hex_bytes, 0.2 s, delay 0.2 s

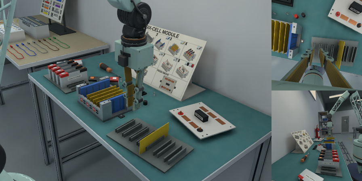R -8 545 945, -1 100 2, 69 2 -72, 24. Camera 668, 0 46 89, 100 0 0

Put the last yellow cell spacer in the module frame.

7AAA2180F7F78097CDDCF
